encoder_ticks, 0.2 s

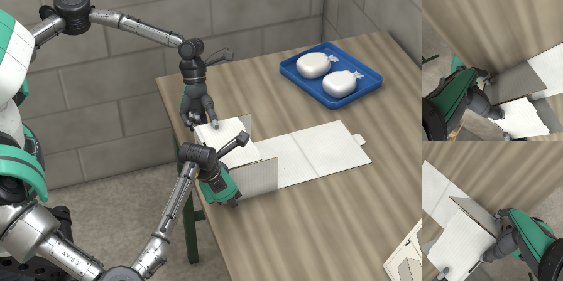R joints 56 42 -48 108 61 -82 135, 533 -71 78, 17 83 -54, 30 -56 -77, 91, tips 13 -8 124, 24 98 125, 7 99 125, -10 40 66, -21 39 60. L joints 102 44 -104 85 121 -66 131, 547 93 76, 5 -90 -44, 19 -42 89, 77, tips 14 2 125, 24 -91 126, 7 -89 126, -9 -40 64, -21 -40 57. Torso joints 230. Base. Camera 239 -1237 1253, 17 73 -66, 96 -27 -5
2686,2526,1501,3281,2745,1121,3588,91,13,-8,124,24,98,125,7,99,125,-10,40,66,-21,39,60,3212,2553,860,3014,3419,1293,3542,77,14,2,125,24,-91,126,7,-89,126,-9,-40,64,-21,-40,57,230,0,0,2048

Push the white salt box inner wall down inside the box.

2696,2518,1486,3280,2721,1098,3606,74,16,14,127,24,98,126,7,95,125,-10,40,66,-22,39,59,3226,2538,853,3006,3410,1270,3563,48,23,-23,125,24,-90,126,6,-81,126,-9,-40,64,-21,-40,57,230,0,0,2048
